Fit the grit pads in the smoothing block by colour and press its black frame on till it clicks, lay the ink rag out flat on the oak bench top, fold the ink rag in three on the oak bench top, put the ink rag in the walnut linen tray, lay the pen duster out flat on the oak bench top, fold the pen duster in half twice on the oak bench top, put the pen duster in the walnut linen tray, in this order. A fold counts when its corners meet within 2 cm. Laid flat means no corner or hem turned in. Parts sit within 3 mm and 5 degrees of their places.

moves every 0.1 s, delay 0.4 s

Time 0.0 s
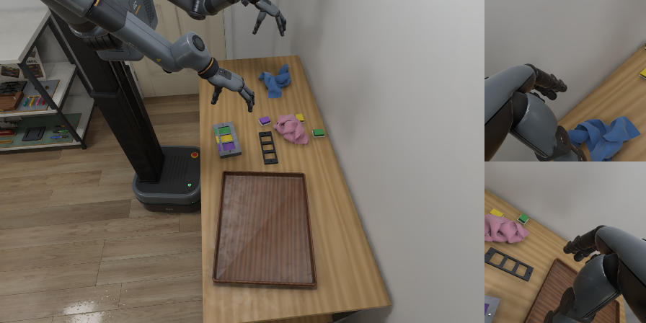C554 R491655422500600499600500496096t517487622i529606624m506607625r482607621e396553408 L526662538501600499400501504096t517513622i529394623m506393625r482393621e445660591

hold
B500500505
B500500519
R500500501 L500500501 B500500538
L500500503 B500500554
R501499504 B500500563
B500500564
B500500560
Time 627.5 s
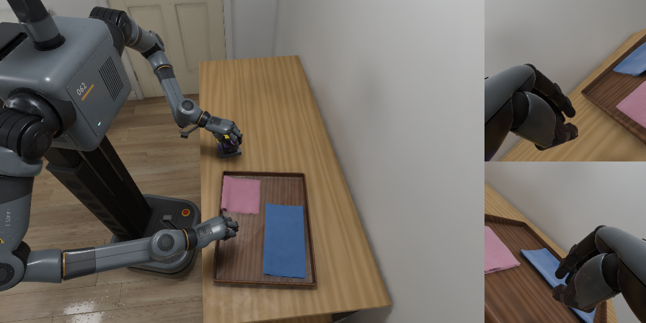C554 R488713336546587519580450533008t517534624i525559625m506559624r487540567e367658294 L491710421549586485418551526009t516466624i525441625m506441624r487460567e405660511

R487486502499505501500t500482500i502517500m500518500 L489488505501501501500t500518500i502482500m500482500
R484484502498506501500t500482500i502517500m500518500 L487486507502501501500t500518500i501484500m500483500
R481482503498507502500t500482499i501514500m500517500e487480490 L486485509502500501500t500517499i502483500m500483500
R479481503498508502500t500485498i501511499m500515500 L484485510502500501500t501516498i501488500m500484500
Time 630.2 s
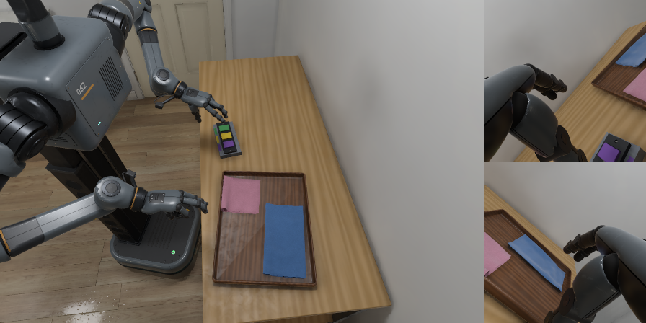C554 R458690341542591493591458506096t517487622i529606623m506607625r487540567e346638290 L469692438543590492416543531096t517513622i529394624m506393625r487460567e398627528

done
